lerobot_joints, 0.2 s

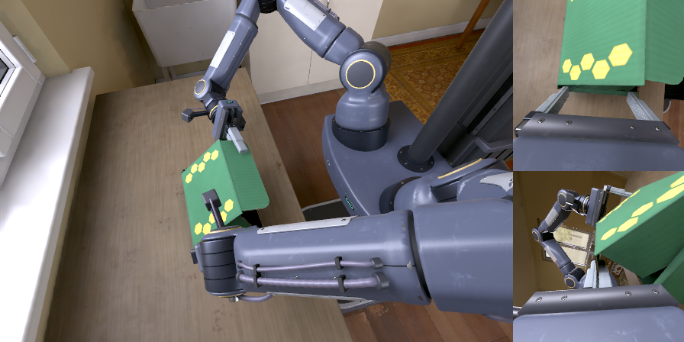R joints 43 53 40 100 33 68 -57, 424 -74 147, -19 98 -5, 34 2 -94, 2. L joints 11 35 16 97 -3 47 -83, 492 117 85, 3 -46 -89, -100 -6 0, 110. Torso joints 480. Base. Camera 460 332 612, -10 -58 -81, -97 24 -5
{"right_j1.pos": 42.6, "right_j2.pos": 53.2, "right_j3.pos": 40.1, "right_j4.pos": 99.9, "right_j5.pos": 32.7, "right_j6.pos": 68.1, "right_j7.pos": -56.8, "right_grip.pos": 2, "left_j1.pos": 10.6, "left_j2.pos": 34.9, "left_j3.pos": 16.1, "left_j4.pos": 97.1, "left_j5.pos": -2.6, "left_j6.pos": 47.0, "left_j7.pos": -82.9, "left_grip.pos": 100, "t1.pos": 479.8, "forward.pos": 0.0, "left.pos": 0.0, "turn_left.pos": 0.0}

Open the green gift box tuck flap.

{"right_j1.pos": 41.0, "right_j2.pos": 51.4, "right_j3.pos": 39.0, "right_j4.pos": 99.1, "right_j5.pos": 35.9, "right_j6.pos": 70.2, "right_j7.pos": -47.4, "right_grip.pos": 3, "left_j1.pos": 10.6, "left_j2.pos": 35.3, "left_j3.pos": 16.0, "left_j4.pos": 97.4, "left_j5.pos": -2.8, "left_j6.pos": 46.5, "left_j7.pos": -82.8, "left_grip.pos": 100, "t1.pos": 479.4, "forward.pos": 0.0, "left.pos": 0.1, "turn_left.pos": 0.0}
